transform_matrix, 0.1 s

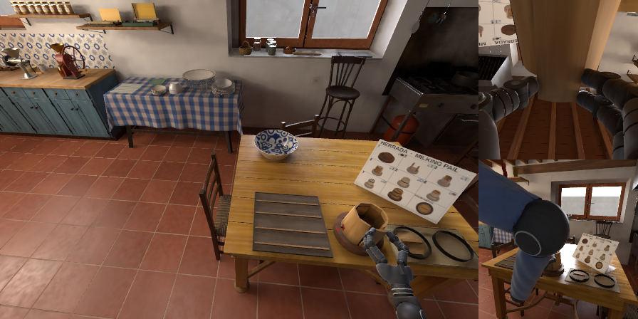R 711 -378 972, 96 26 14, -26 96 1, 47, tips 0 -35 176, 15 35 178, -15 34 178. Base. Camera 134 20 1739, 70 27 -66, 35 -94 -1
matrix: 0.133 -0.264 0.955 0.711 0.042 0.965 0.261 -0.378 -0.990 0.005 0.140 0.972; gripper: 0.047; thumb: 0.000 -0.035 0.176; index: 0.015 0.035 0.178; middle: -0.015 0.034 0.178
base: 0.000 0.000 0.000

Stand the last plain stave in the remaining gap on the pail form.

matrix: 0.131 -0.261 0.956 0.713 0.036 0.965 0.258 -0.377 -0.991 0.000 0.136 0.971; gripper: 0.032; thumb: 0.000 -0.022 0.173; index: 0.015 0.024 0.176; middle: -0.015 0.024 0.176
